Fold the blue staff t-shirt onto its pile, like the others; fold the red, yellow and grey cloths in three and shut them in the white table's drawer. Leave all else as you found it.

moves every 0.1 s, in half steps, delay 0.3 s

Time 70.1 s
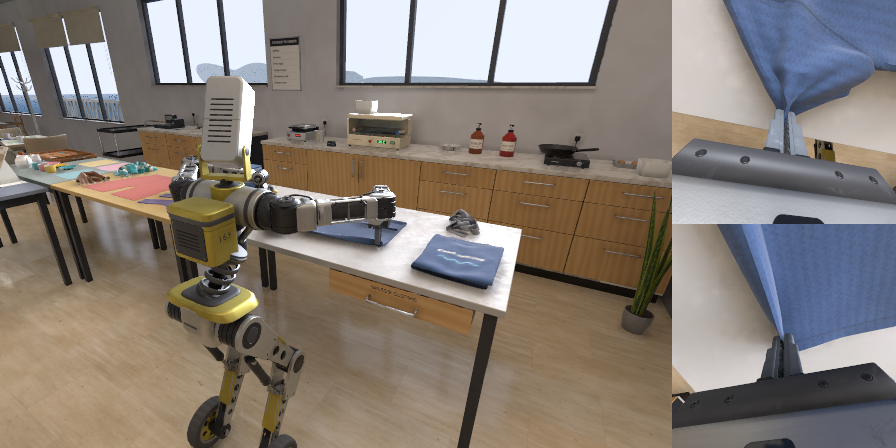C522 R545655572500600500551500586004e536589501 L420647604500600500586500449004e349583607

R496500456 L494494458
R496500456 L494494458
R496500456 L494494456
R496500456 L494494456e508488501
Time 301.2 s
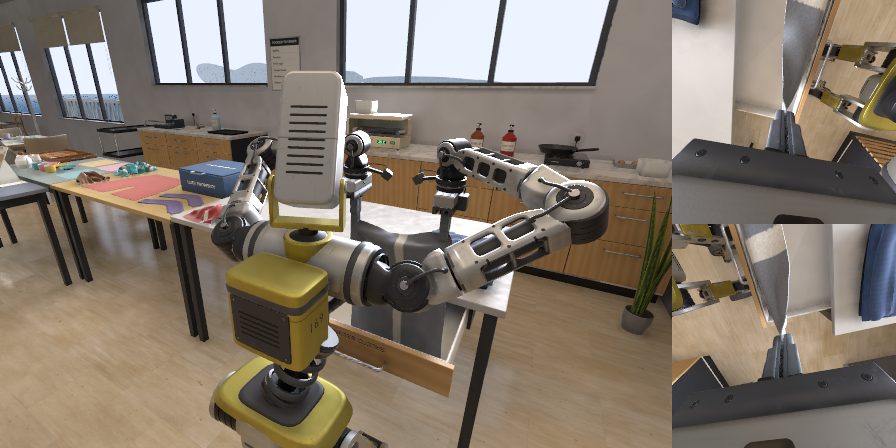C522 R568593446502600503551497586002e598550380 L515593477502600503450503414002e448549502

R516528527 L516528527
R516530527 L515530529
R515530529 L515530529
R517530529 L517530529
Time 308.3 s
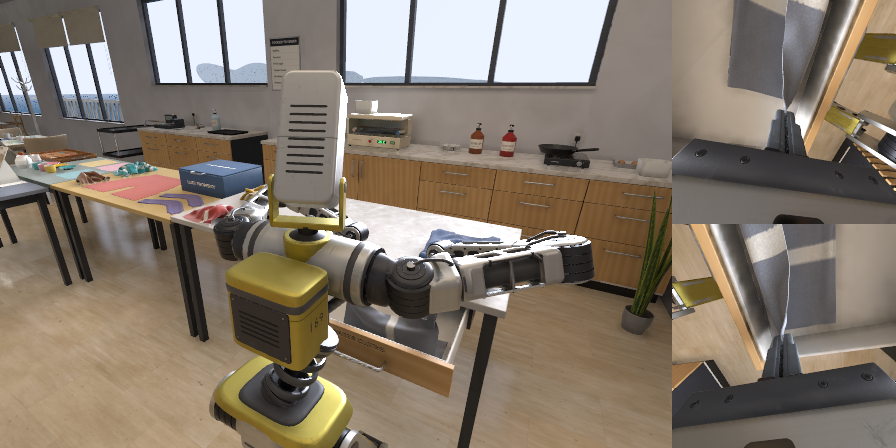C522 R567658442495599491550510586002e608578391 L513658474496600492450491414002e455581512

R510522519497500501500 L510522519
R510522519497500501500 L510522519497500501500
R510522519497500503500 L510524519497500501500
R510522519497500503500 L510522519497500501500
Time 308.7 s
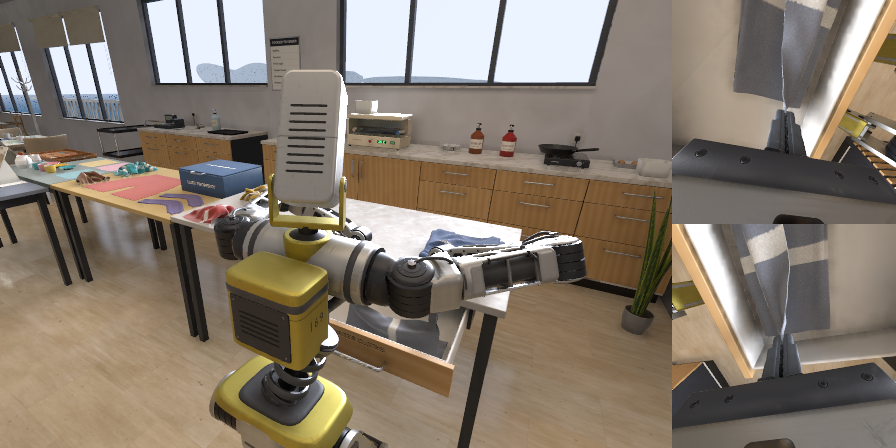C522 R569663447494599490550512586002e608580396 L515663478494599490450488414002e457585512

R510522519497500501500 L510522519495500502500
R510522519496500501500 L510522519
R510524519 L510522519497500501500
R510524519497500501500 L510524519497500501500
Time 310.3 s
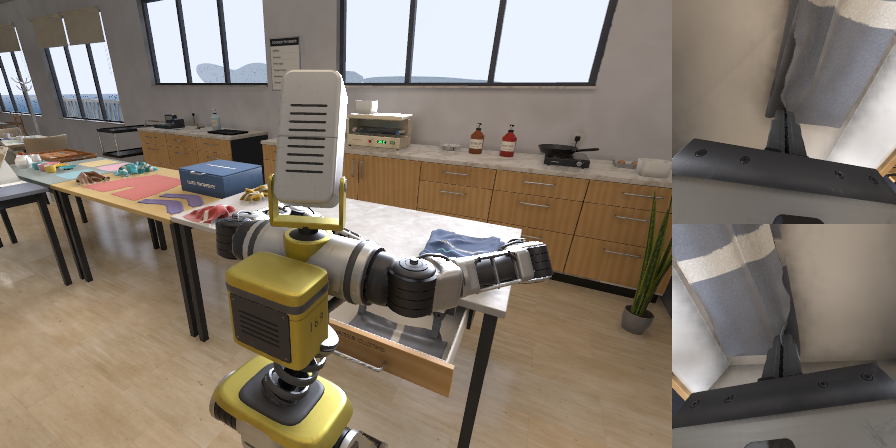C522 R577681460490598482550521584002e604591412 L523681492490598482450480416002e463598509

R501498503500500500514 L501498503500500500514
R504496506500500500520 L502496505500500500520
R507494511503500499500 L507494511503500499500
R508492513505500498504 L508492513505500498504
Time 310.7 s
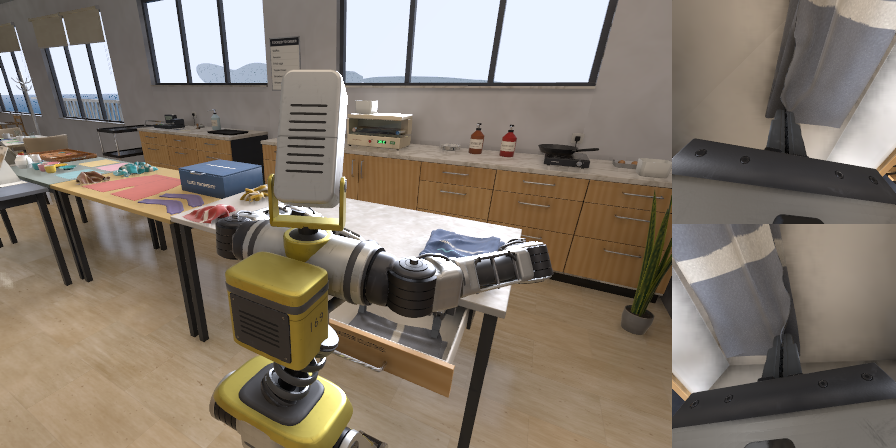C522 R577681460490598482550520584002e604591412 L523681492489598482451479416002e464599509

R507486511506500496500 L507486511506500496500
R504480508508500496500 L504480508508500494503
R502470505510500495500 L502470505511500493500
R501460503511500493506e507472479 L501460503511500493503
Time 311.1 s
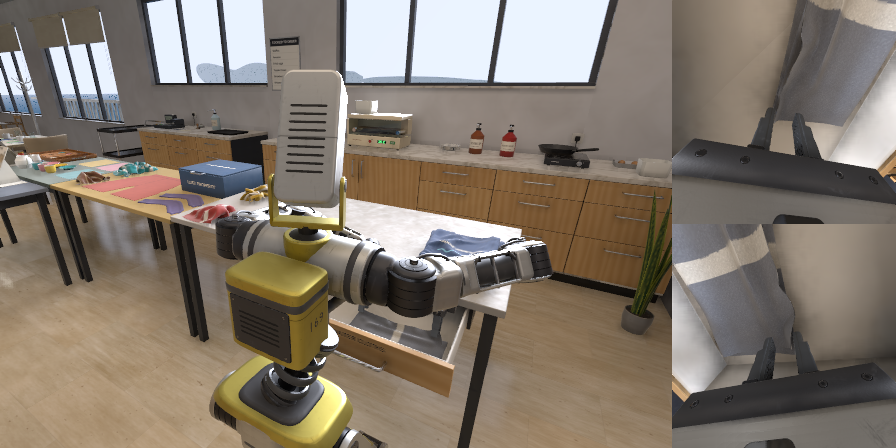C522 R578680462491598484550518585026e604590412 L524680494490598484450481415026e464598509

R501452503510500495500e504464482 L502452501508500494500
R502450501508500494503e505472479 L499450502508500494504
R499448497506500496500e504474476 L498448499508500496500
R498442495508500496504e504472476 L499442496508500496503e490458499
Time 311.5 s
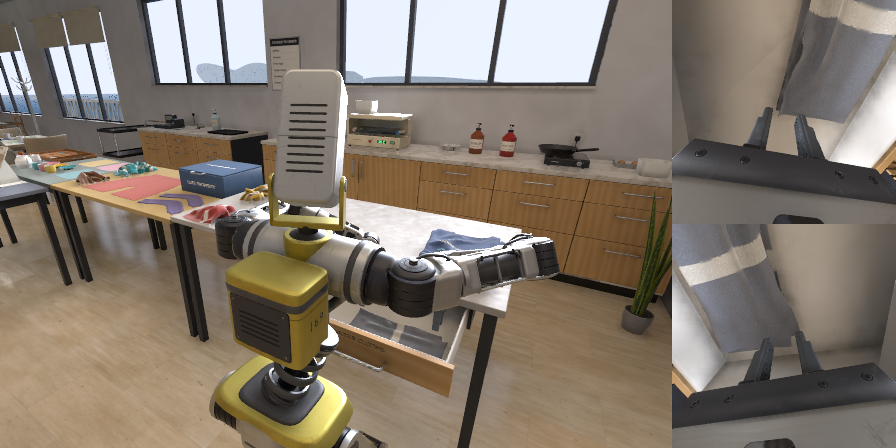C522 R579674463495599491550510586032e605586409 L525674495495599491450490414032e462592510

R494442492506500496500 L494442492505500498500
R495436490506500496504 L493436489505500498504
R492434487505500498500 L492434487505500498500
R491430484505500498503 L491430484508500496504
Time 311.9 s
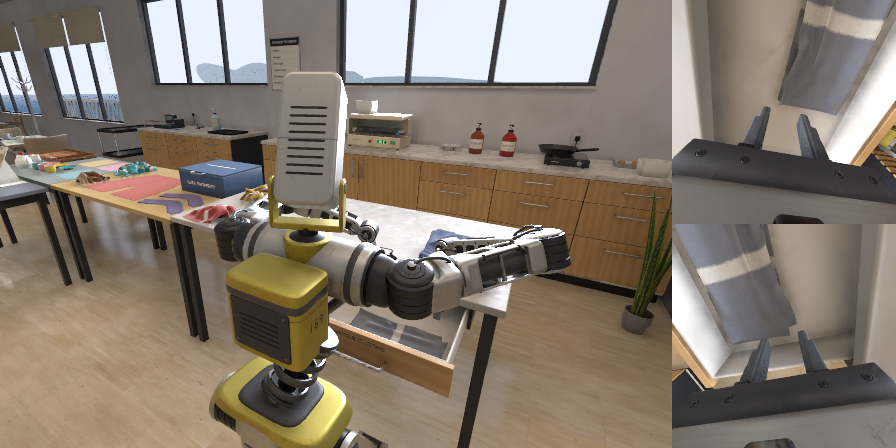C522 R579662463498600497550503586039e606579403 L525662495499600497449497414039e459584511

R490428481506500496500 L490426481508500496500
R488422481506500496504 L488422479505500498503
R488418479505500498500e495466466 L488418479505500498500
R486422478505500498500 L488422479505500498500
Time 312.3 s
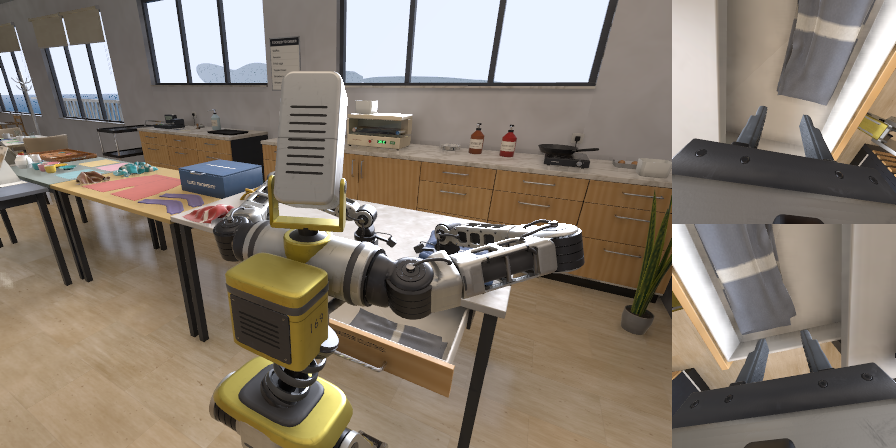C522 R577647460501600502550497586046e606574396 L523647492502600502449503414047e455575511

R490452486 L492452487
R498486495 L498486495
L500500500500500500500
R502502501500500500500
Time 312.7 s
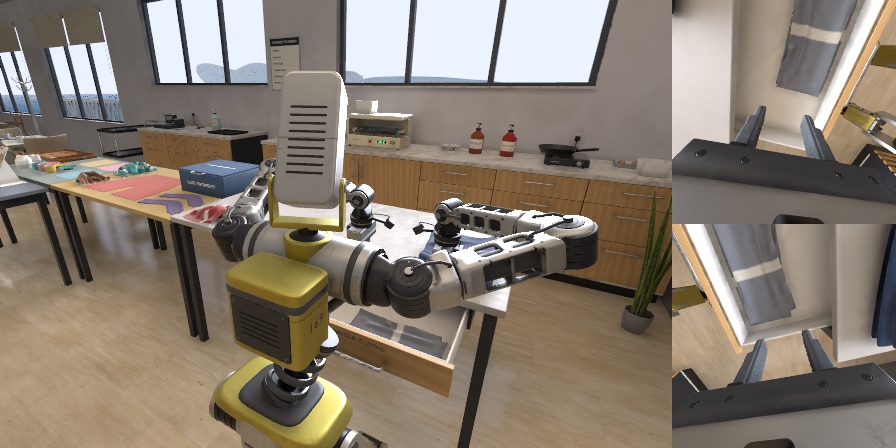C522 R574629456504600507550492586050e606567388 L521629487504600507450508414050e451565509

hold
R497500501 L497502501
R482496509 L485498507
R464488517497500501503 L469494515497500501503
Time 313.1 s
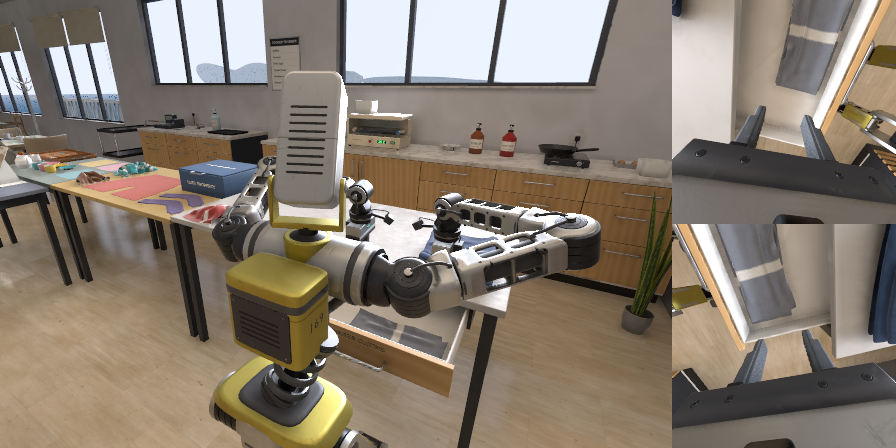C522 R574627455504600508550491586050e605567387 L520627487505600508450509414050e451564509

R446482526 L451492525e446496504
R436478531497500501494 L437490529497500501494
R431476533497500503500 L432488529497500503500
R431478533497500503500 L432488531497500503497
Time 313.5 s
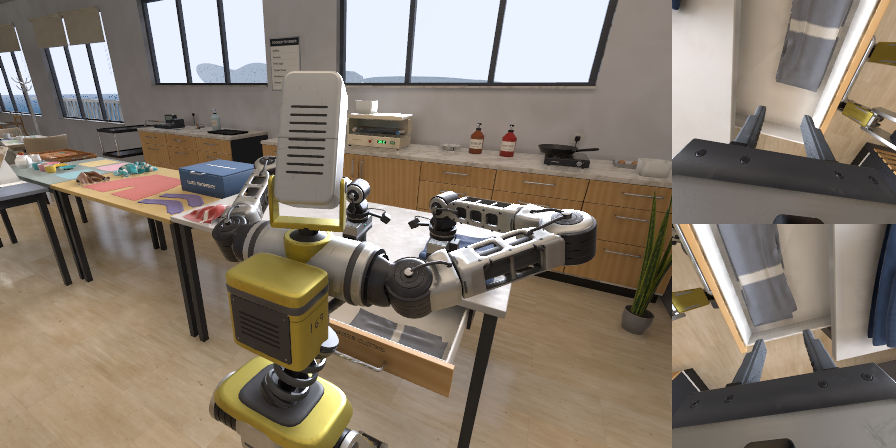C522 R570626457504600507550492586053e605565391 L517626488504600507450508414053e447564510

R431478533497500503500e463470563 L434488532497500503500
R429476532497500503497e457470561 L434488532497500503500
R429476534497498501507e455474561 L434490530495500502500
R431478533497498501500 L434490530497498503497
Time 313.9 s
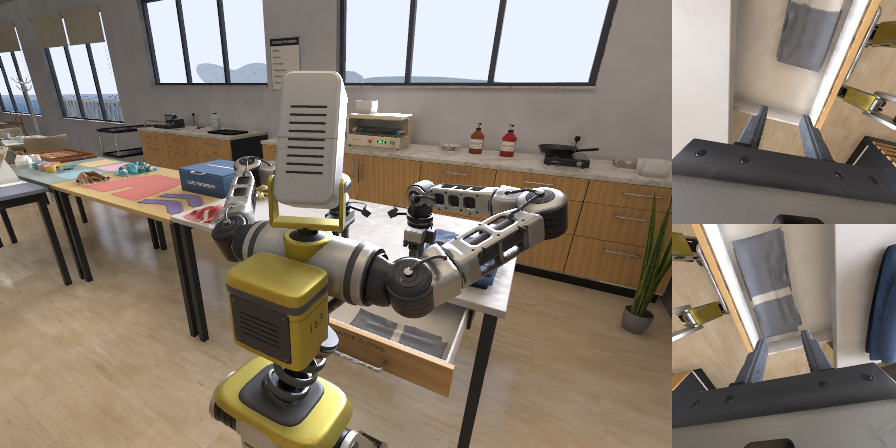C522 R555621464503600504550495586047e599559406 L502624495503600505450505414045e431565510

R436478531497500503500 L439490529497498503507
R444482527 L446490526
R457486521499500502500 L457492519
R469490515499500502503 L470494513499500502500
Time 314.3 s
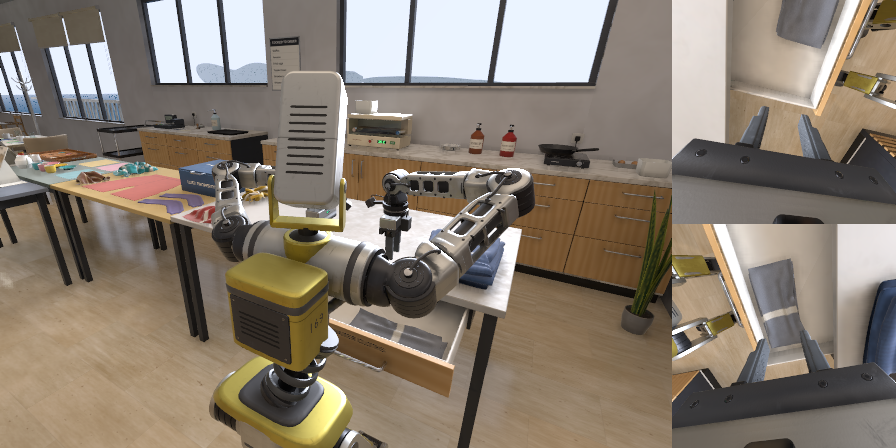C522 R540616472502600502550498587044e589553420 L487622502501600502450502413042e415568507

R485494507 L485498505
R497500501500500500495
L500500500
hold
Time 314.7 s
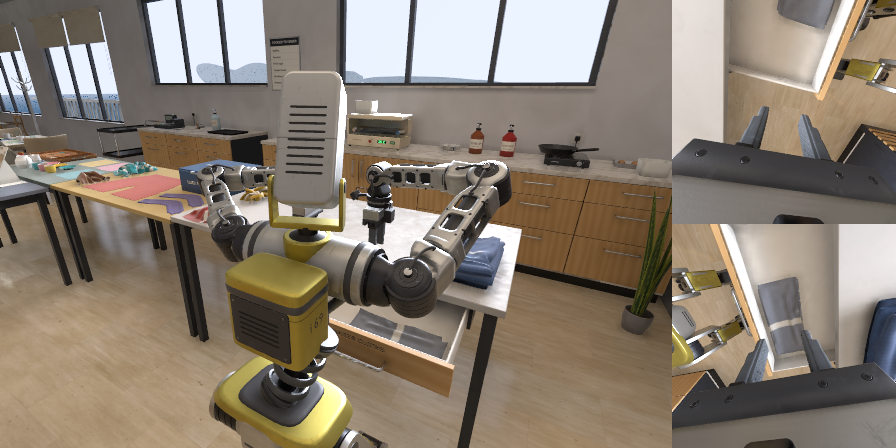C522 R529612476500600500550500587047e582551427 L478620507501600500450500413042e406571504

hold
hold
B496500500
B485500500
B471500500
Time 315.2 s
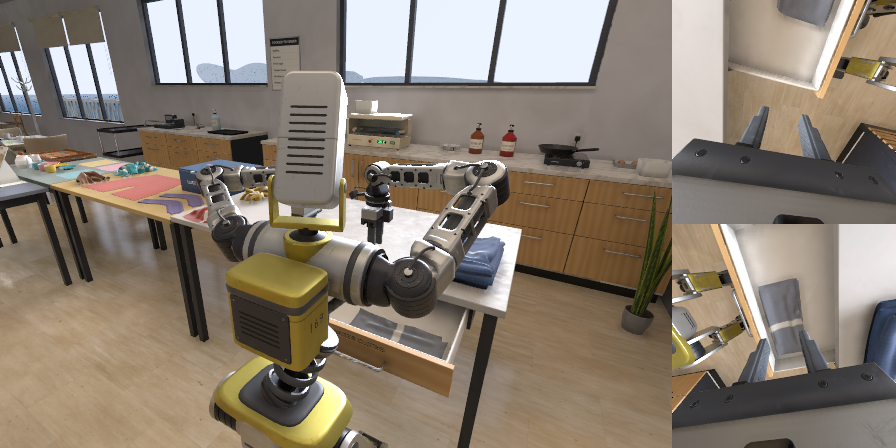C522 R529612477500600500550500587042e582551428 L477620507500600500450500413042e405571504

B458500500
B448500500
R498498499 B444500500
B445500500
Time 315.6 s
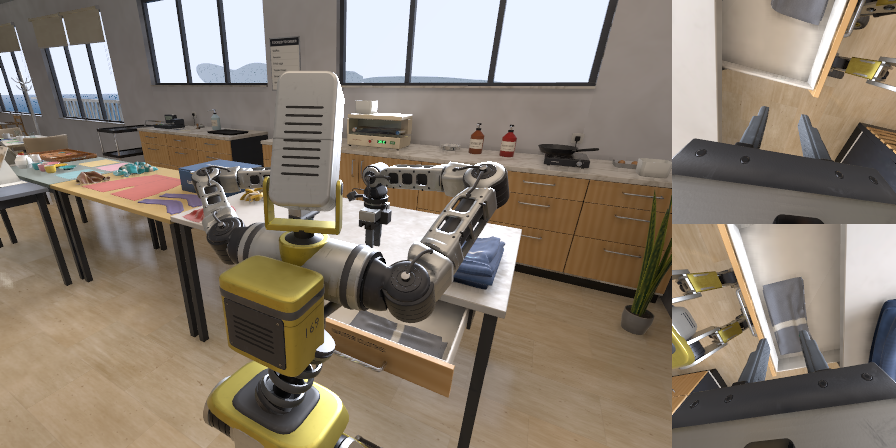C522 R526612471500600500550500587042e579551422 L474620502500600500450500413042e402571499

B451500500
B460500500
B473500500
B488500500
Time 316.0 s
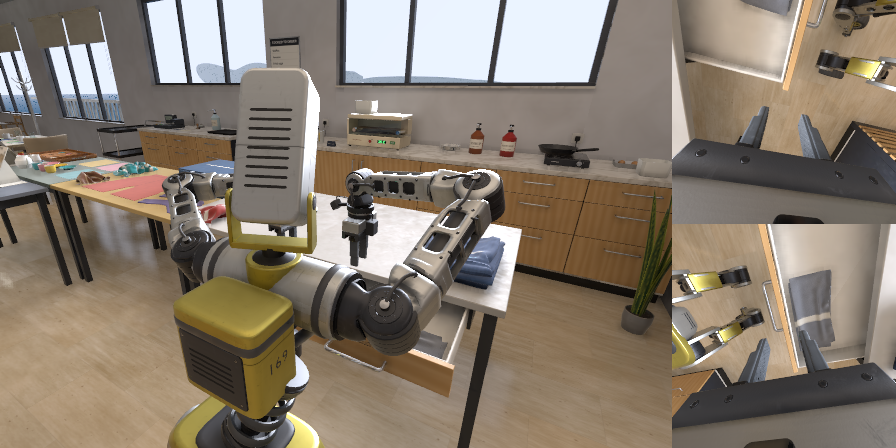C522 R514612450500600500550500587042e566551401 L462620480500600500450500413042e390571478

B499500503
B502500510
B501500519
B500500527
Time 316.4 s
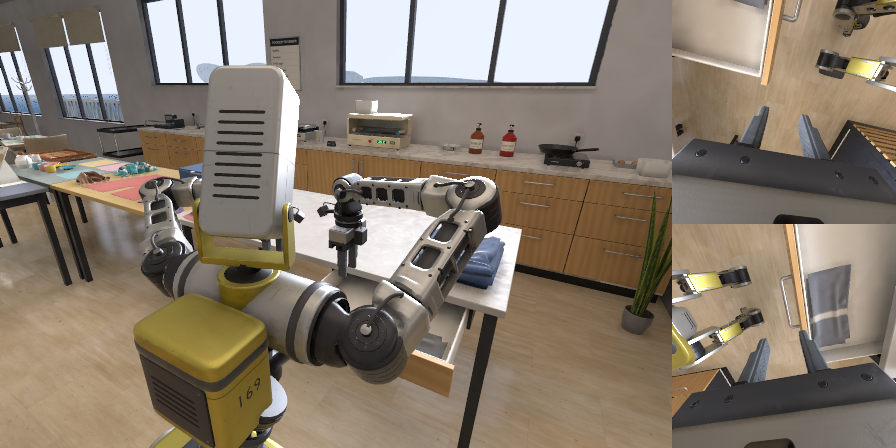C522 R507612439500600500550500587042e560551390 L455619469500600501450501413042e384571467

B499500535
B499500543
R498500499 L498500499 B500500550
B500500557
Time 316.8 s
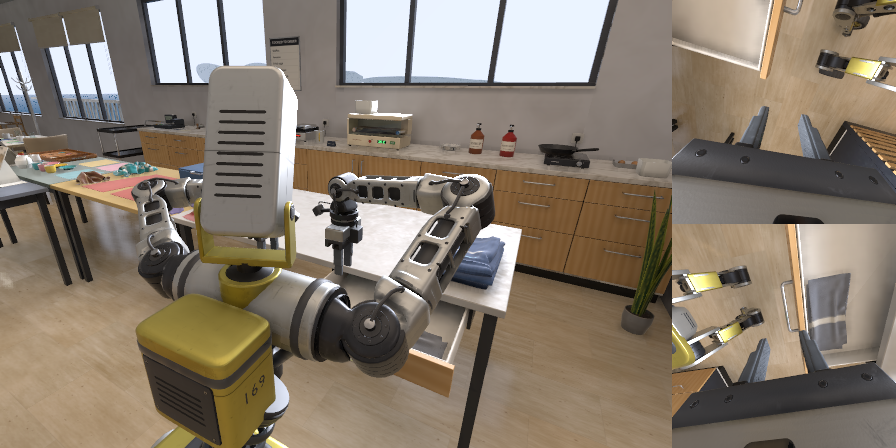C522 R503612442500600500545500589042e559551396 L450620469500600500455500411042e378571463

B500500562
L498500499 B500500567
B500500571
R499500502 B500500575
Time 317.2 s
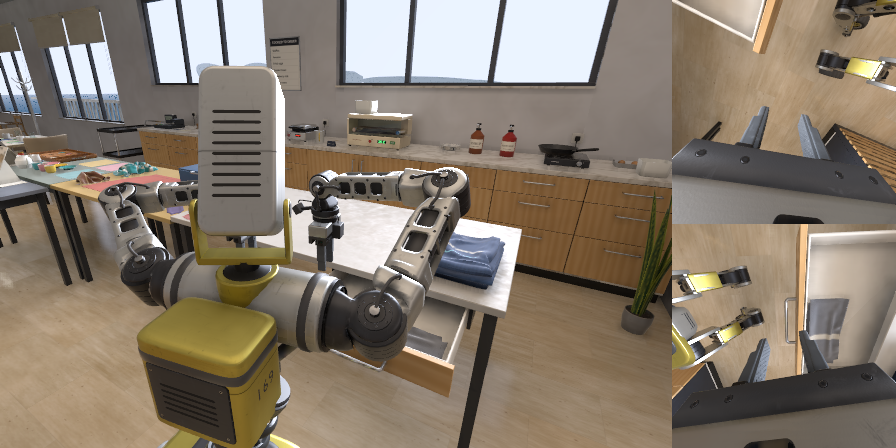C522 R491612448500600500531500595042e552551411 L434620467500600500469500405042e364571450

B500500578
R498500499500498500500 B500500579
B500500580
B500500580
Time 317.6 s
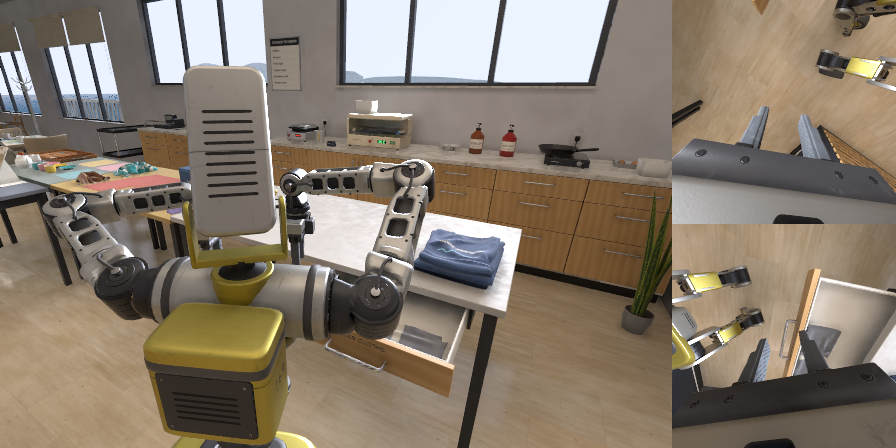C522 R472612453500600500510500600042e540551430 L412620459500600500491500400042e348571427

B500500578
B500500576
B500500573
B500500570
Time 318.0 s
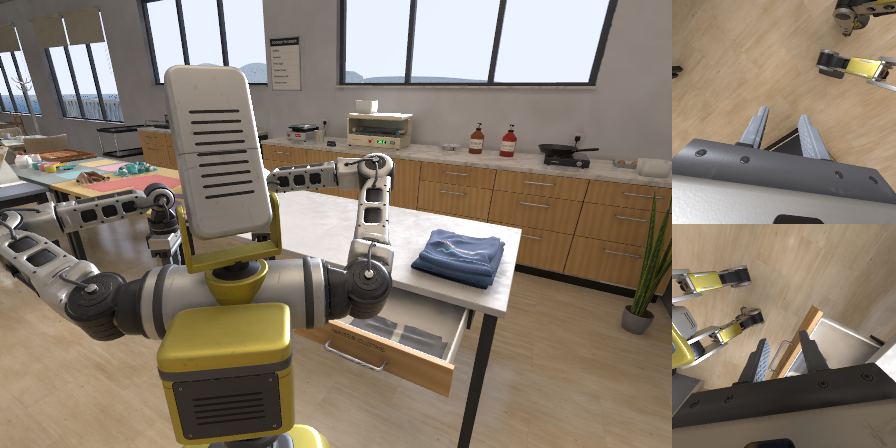C522 R449612454500600500484500599042e521551449 L390620445500600500516500401042e336571397

B500500565
R502500501 B500500559
B500500553
B500500547
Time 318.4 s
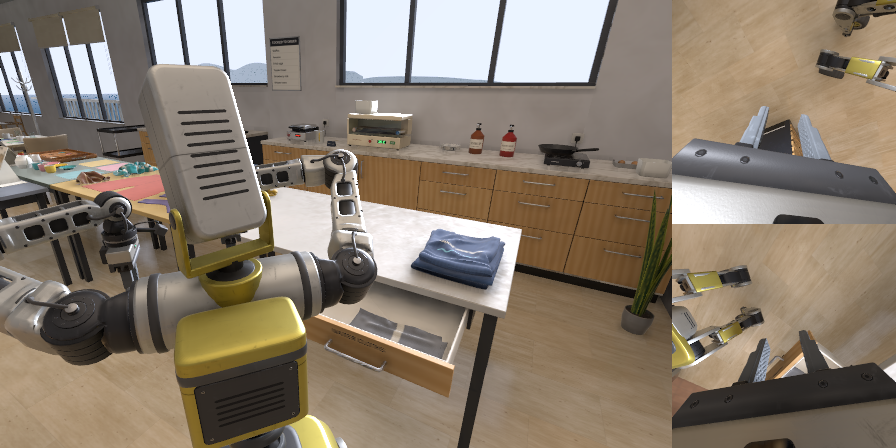C522 R429612449500600500462500592042e500551461 L374620427500600500538500407042e331571368

B500500540
B500500532
L501500503 B500500523
B500500515
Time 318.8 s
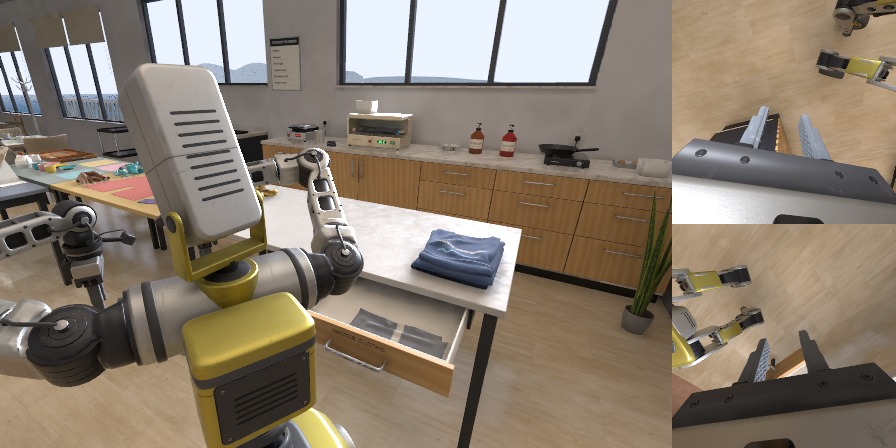C522 R415612443500600500447500585042e483551466 L364620411500600500553500415042e332571347

R501500503500502500500
B502500501
B506500500
B510500500
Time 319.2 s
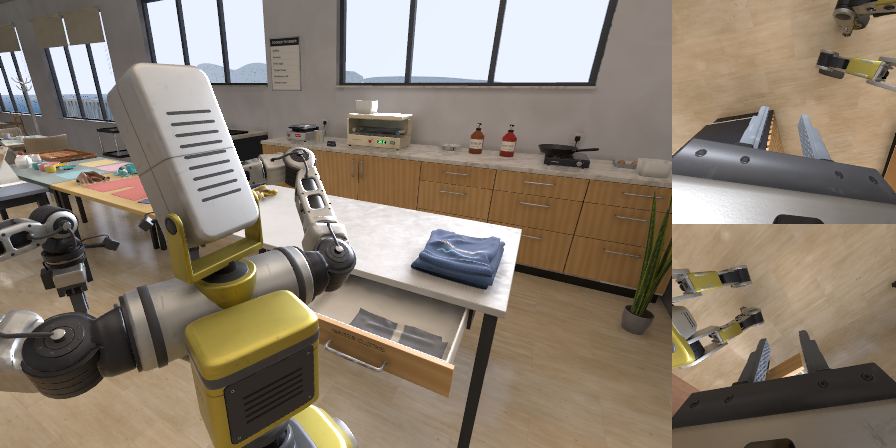C522 R409612439500600500440500580042e475551468 L361620404500600500559500419042e334571337

B515500500
B520500500
L499500502 B525500500
B530500500
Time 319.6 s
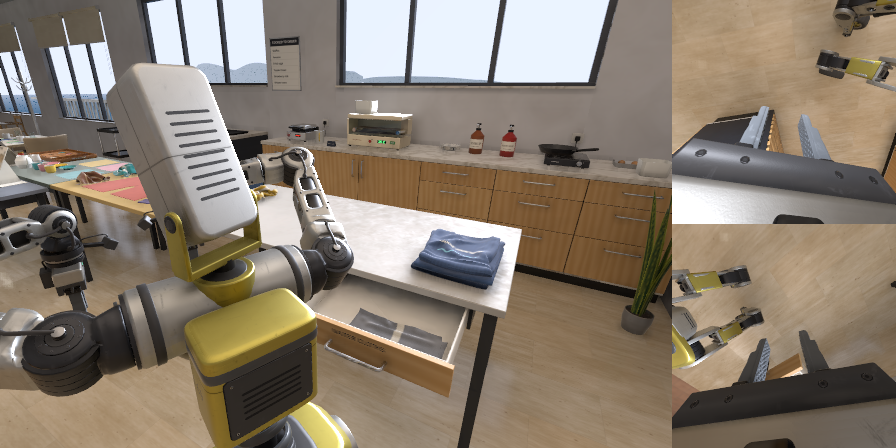C522 R408612441500600500441500581042e474551470 L359620406500600500559500420042e333571339

B534500500
B538500500
B541500500
B545500500
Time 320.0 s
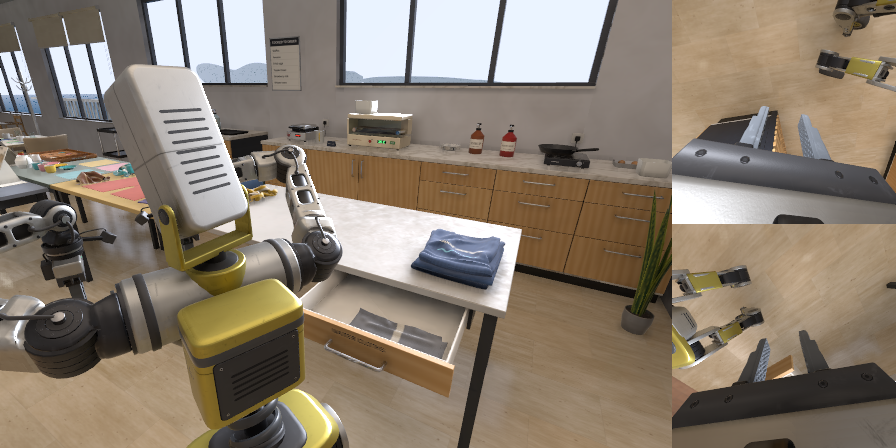C522 R402612450500600500441500581042e467551478 L353620415500600500559500419042e326571348

B549500500
B553500500
B556500500
B559500500
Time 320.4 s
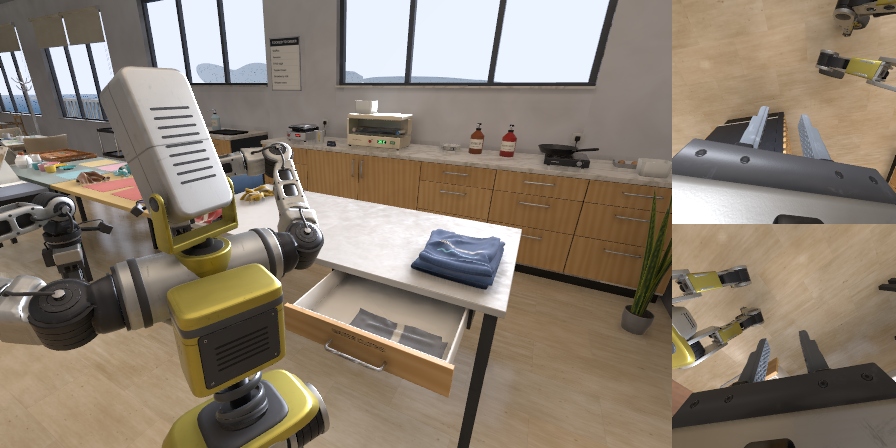C522 R391612465500600500441500581042e457551493 L342620430500600500559500419042e316571363

B561500500
B563500500
B566500499
B568500499
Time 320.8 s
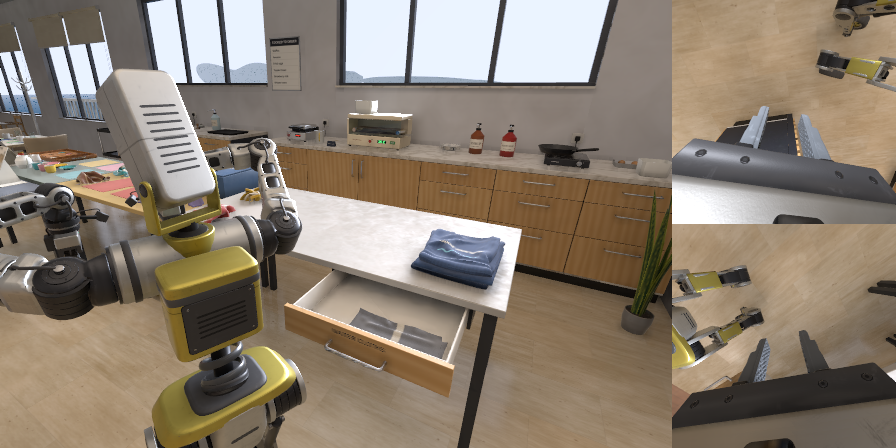C522 R376612485500600500441500581042e442551513 L328620450500600500559500419042e301571383

B570500500
B571500500
B572500500
B572500500
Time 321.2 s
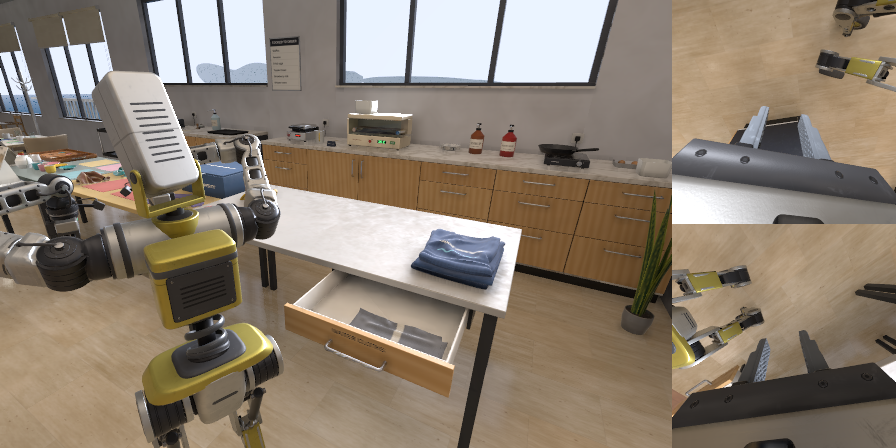C522 R359612509500600500441500581042e425551537 L310620474500600500559500419042e283571407

B573500500
B573500500
B572500500
B572500499
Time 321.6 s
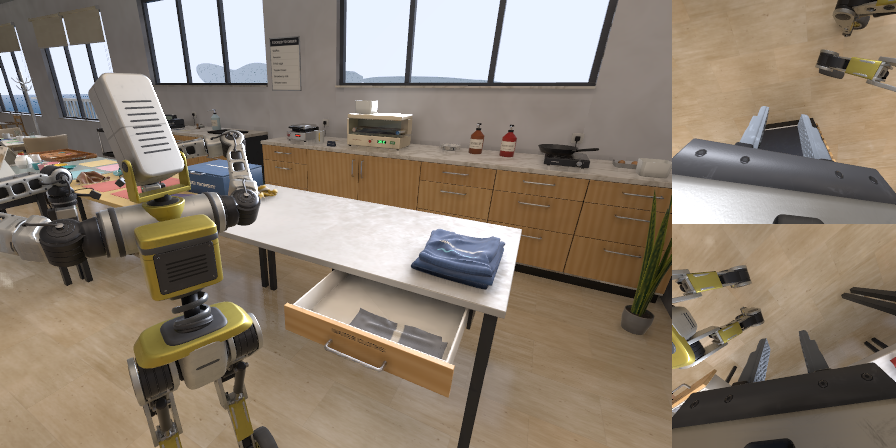C522 R340612535500600500441500581042e406551563 L291620500500600500559500419042e264571433

R501500498 B571500499
B570500500
B569500500
B567500500
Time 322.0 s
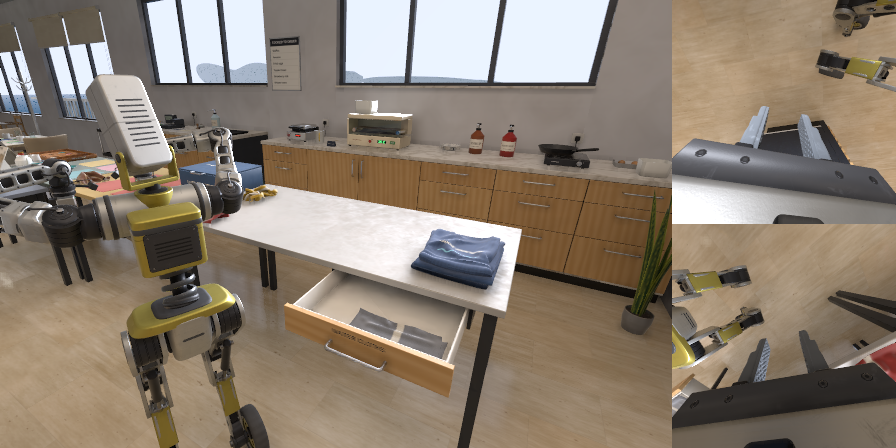C522 R321612561500600500441500581042e387551589 L272620526500600500559500419042e245571459

B564500500
B562500500
B560500500
B557500500
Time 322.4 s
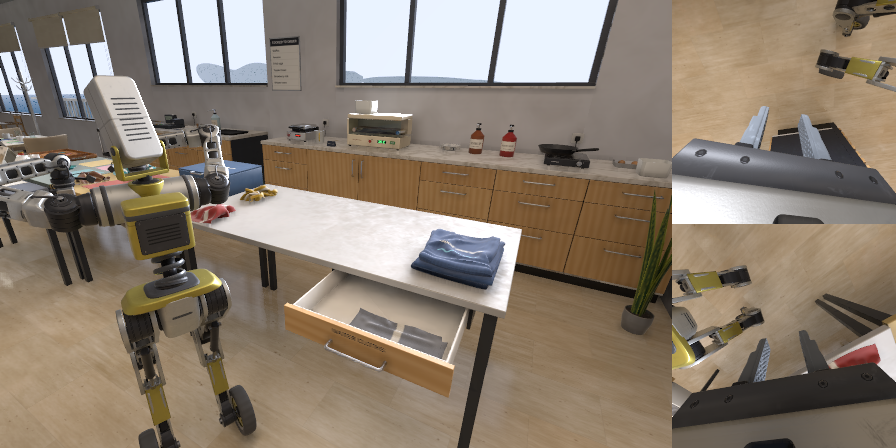C522 R302612586500600500441500581042e368551614 L254620551500600500559500419042e227571484

B553500500
B550500500
B547500500
B543500499
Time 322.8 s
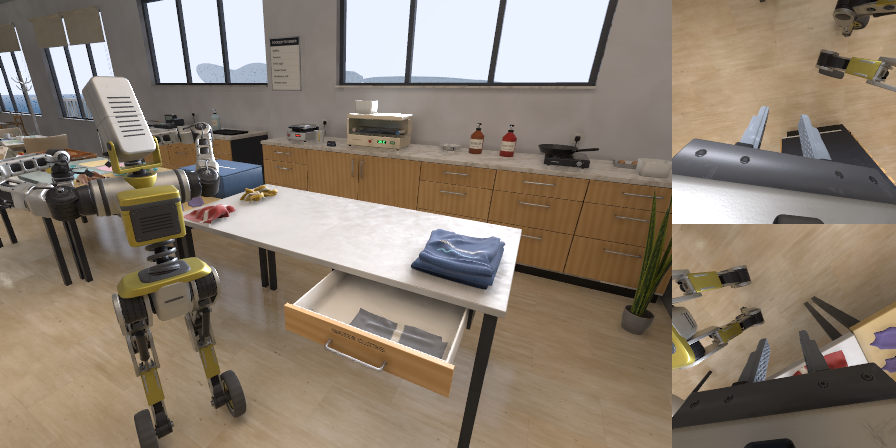C522 R286612608500600500441500581042e352551636 L238620573500600500559500419042e211571506

B539500499
B535500500
B530500500
B526500500
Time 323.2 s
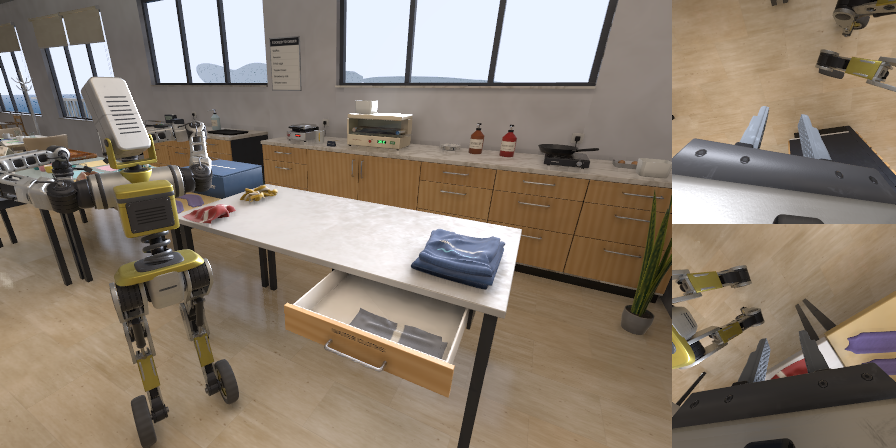C522 R274612625500600500441500581042e340551653 L225620590500600500559500419042e199571523

B521500500
B517500500
B512500500
B508500500
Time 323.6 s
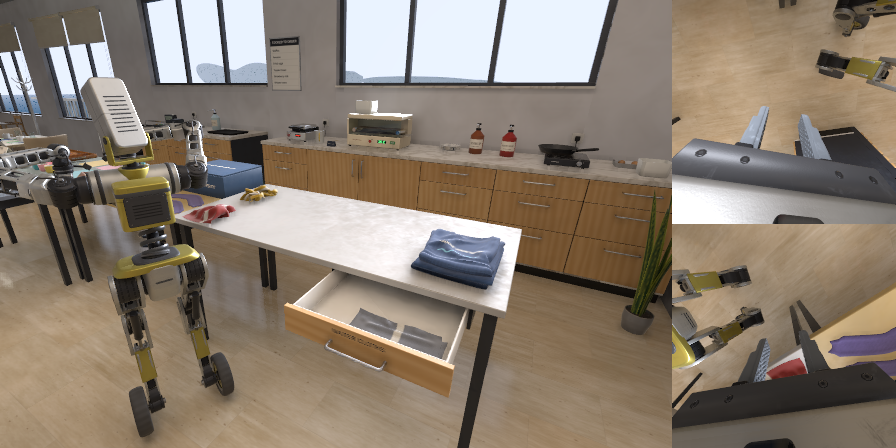C522 R266612636500600500441500581042e332551664 L217620602500600500559500419042e190571535

hold
B500500496
B499500488
B500500479
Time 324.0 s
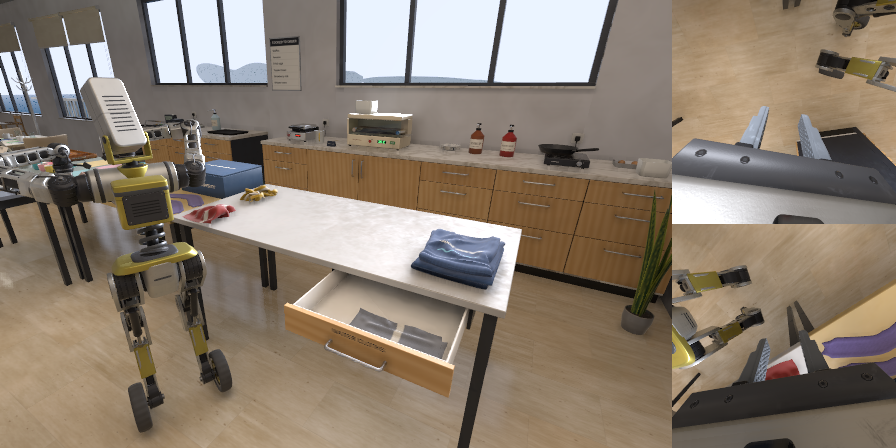C522 R262612641500600500441500581042e329551669 L214620606500600500559500419042e187571539

R501500503 B501500471
B501500463
L502500501 B500500456
B500500449
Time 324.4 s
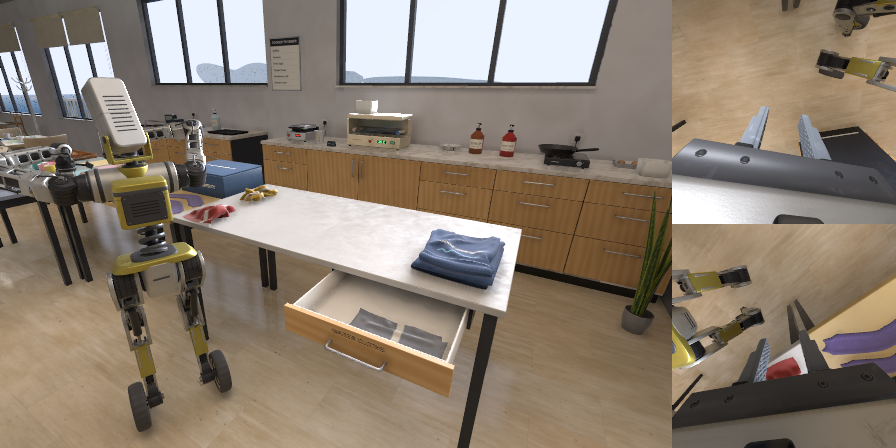C522 R265612643500600500444500583042e332551668 L216620609500600500556500417042e186571544

B500500443
L499500502 B500500437
B500500432
R502500501 L502500501500502500500 B500500428
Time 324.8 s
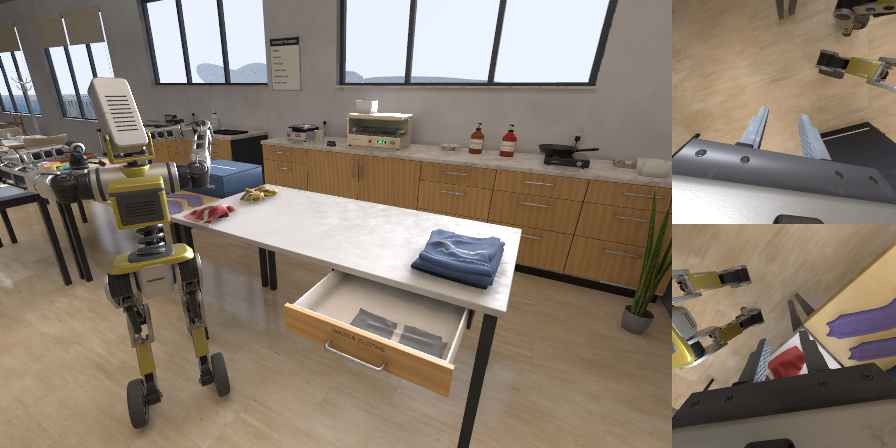C522 R276612648500600500456500590042e346551665 L222620622500600500545500410042e184571561

B500500425
B500500422
B500500421
B500500420
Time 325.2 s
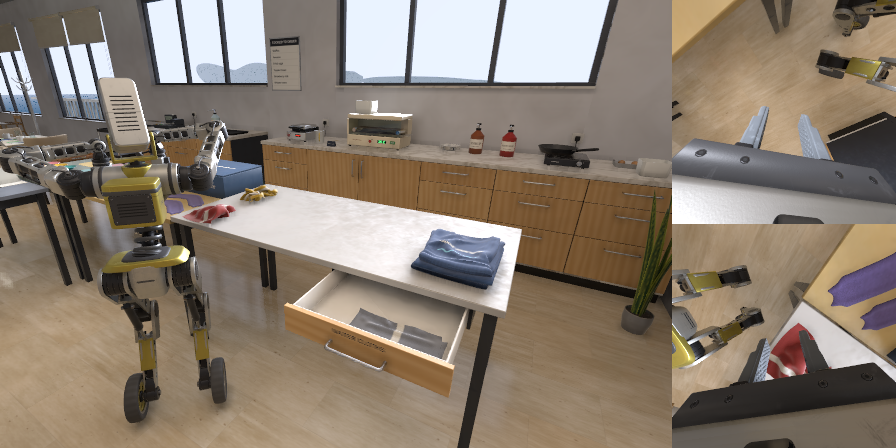C522 R294612654500600500475500597042e366551656 L236620640500600500524500403042e186571588

B500500420
B500500421
B500500423
B500500426
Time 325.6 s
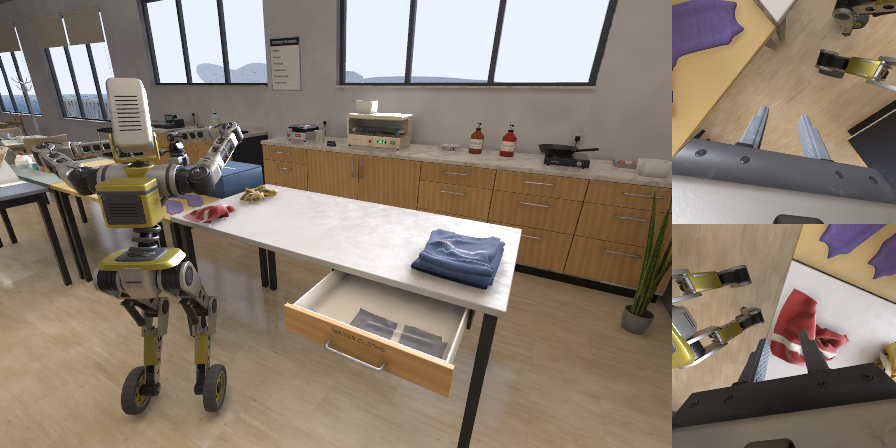C522 R316612656500600500500500600042e386551640 L257620656500600500500500400042e195571618

B500500430
B500500435
B500500440
B500500445
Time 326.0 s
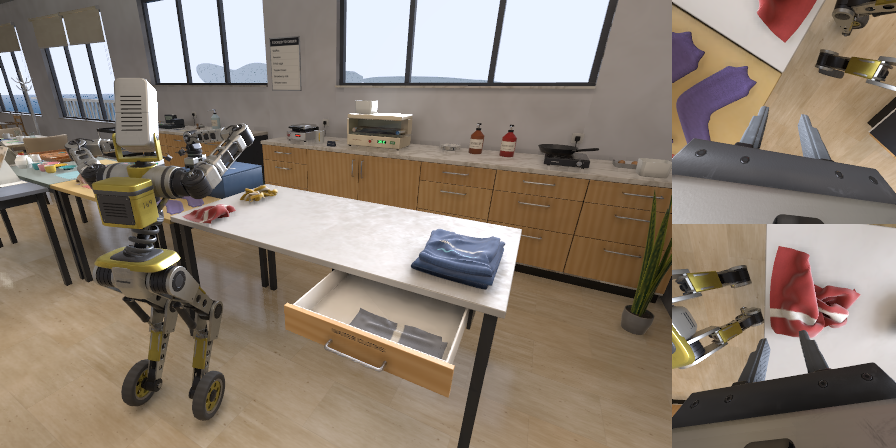C522 R338612652500600500524500597042e402551619 L280620666500600500476500403042e211571644

R498500499 B500500452
B500500460
L497500501 B500500467
B500500475
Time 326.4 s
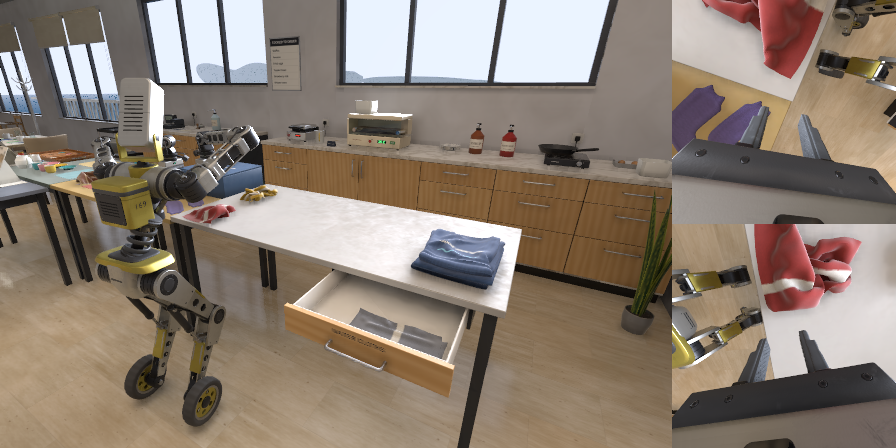C522 R354612645500600500542500591042e410551601 L299620670500600500458500409042e228571662

B500500483
R499500502 L498500499500498500500 B500500492
hold
hold
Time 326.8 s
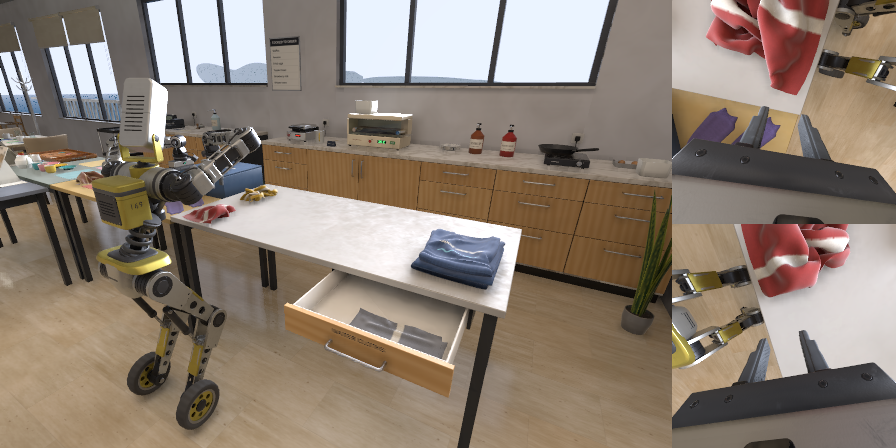C522 R362612640500600500551500586042e414551591 L310620671500600500448500414042e238571670

hold
hold
L499514497
L496532494
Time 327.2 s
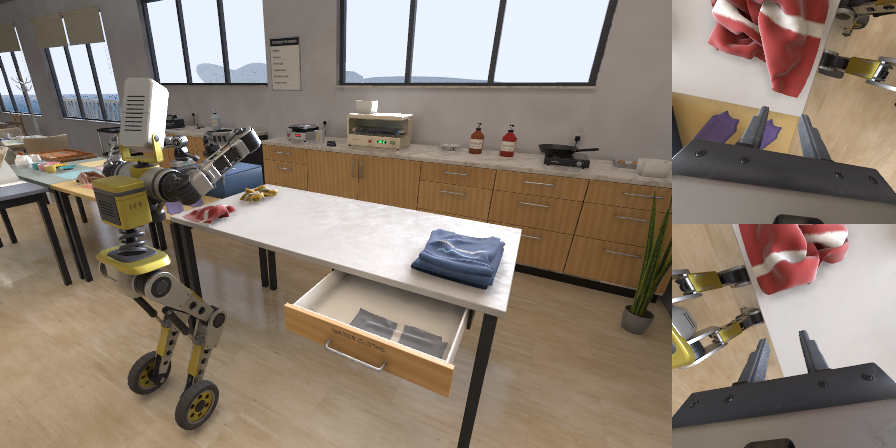C522 R363612640500600500552500585042e414551589 L312620671500600500448500415042e240571671

L492548493
L493556491500498500500
L491560488
L491560488
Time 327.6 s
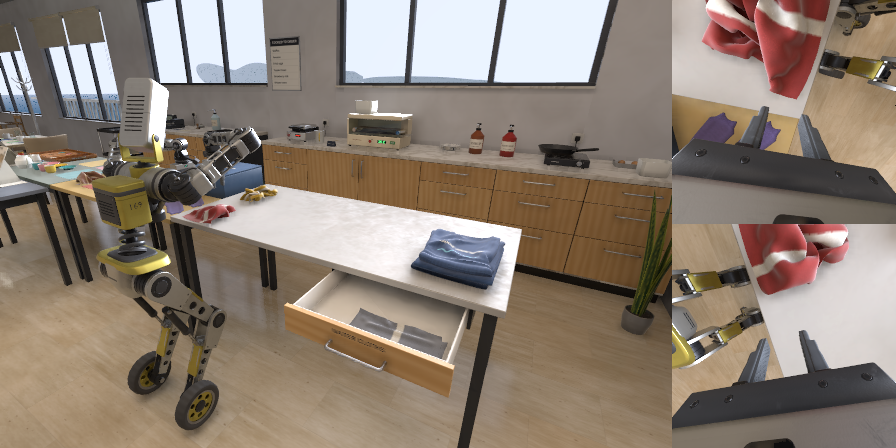C522 R363612640500600500552500585042e414551589 L311624670500600500448500415042e239572671

L491562490
L493560491
L493556491500498500500e496514501
L493548491
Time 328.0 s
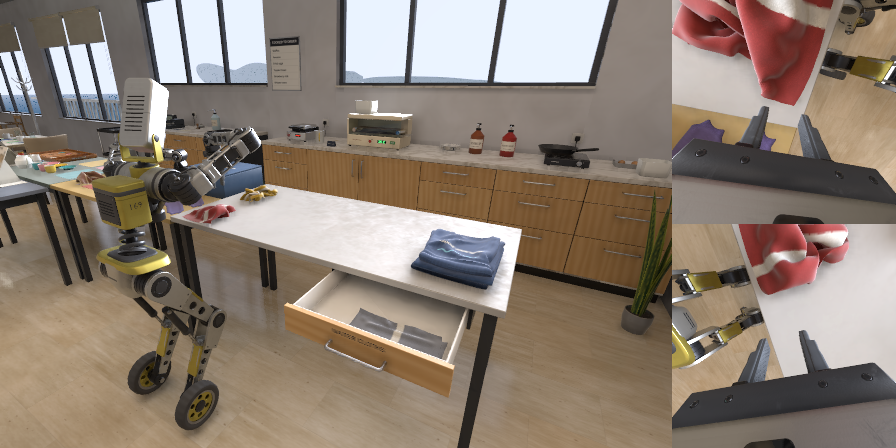C522 R363612640500600500552500585042e414551589 L309638668500600500449500414042e237578671

L496536494
L498526495
L497514497
L498504499
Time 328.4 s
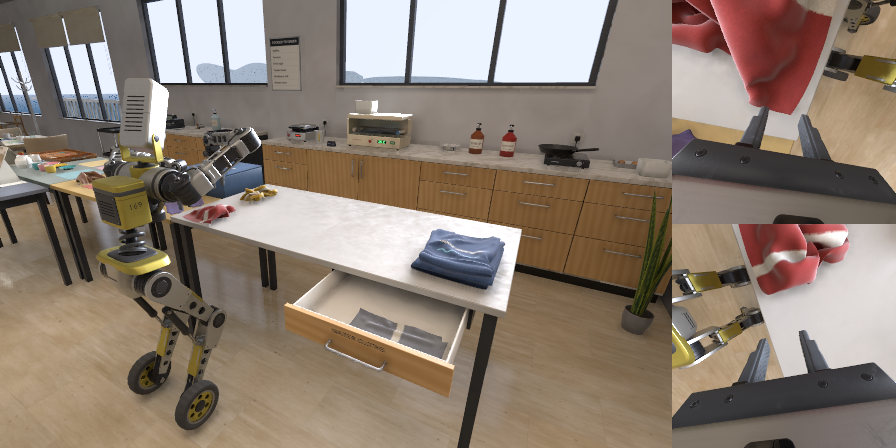C522 R363612640500600500552500585042e414551589 L307650666499600500449500414042e237582671

hold
hold
L500506500
L500512500
L499518497
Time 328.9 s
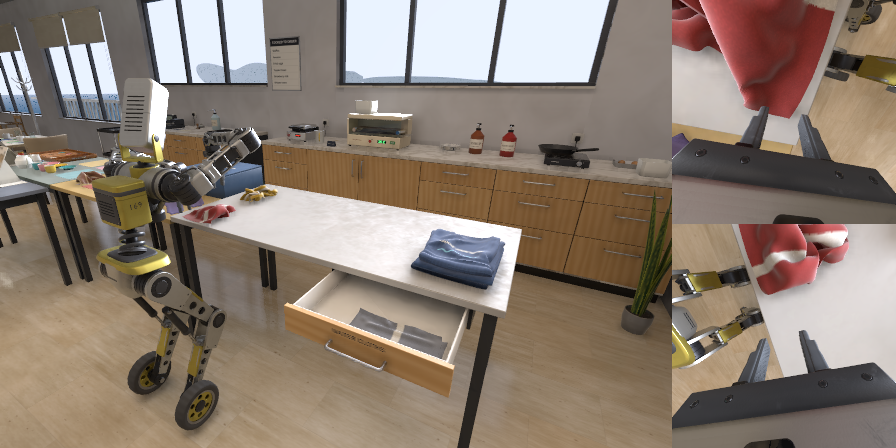C522 R363612640500600500552500585042e414551589 L307652666500600500449500414042e237583671

L499522497
L498522499
L498520499
L498516499
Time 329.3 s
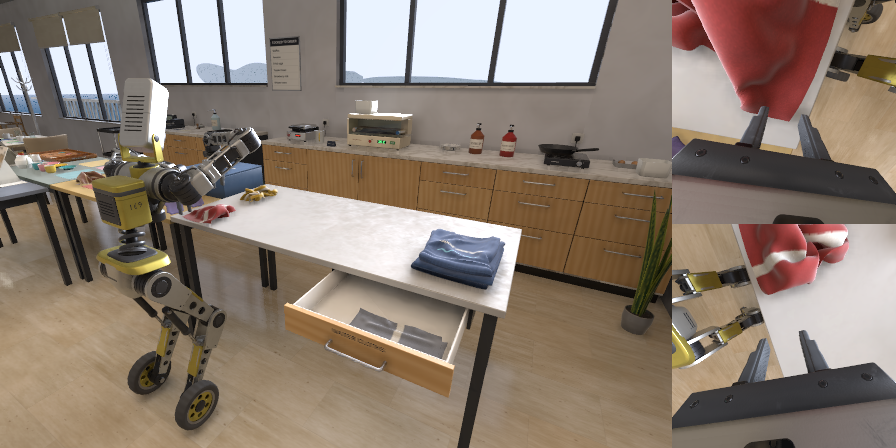C522 R363612640500600500552500585042e414551589 L307656665500600500449500414042e237584672

L498510499
L500506500
hold
hold
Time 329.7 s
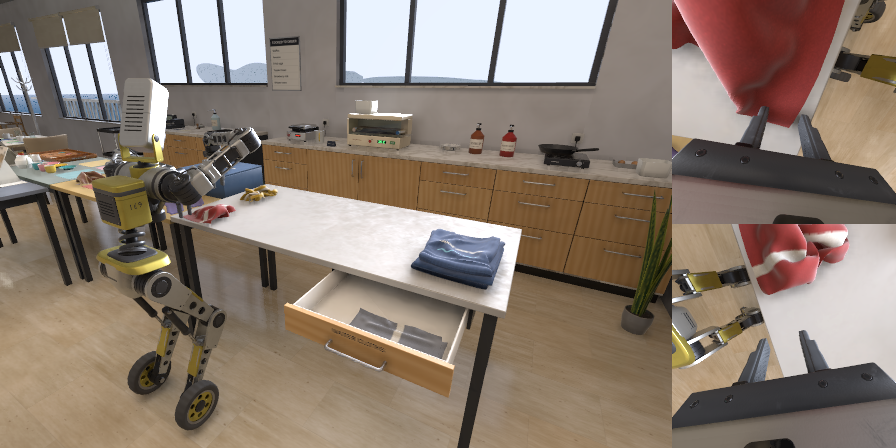C522 R363612640500600500552500585042e414551589 L307659665500600500449500414042e237586672

L498504499498500499494
hold
hold
hold
L499504497499500502492
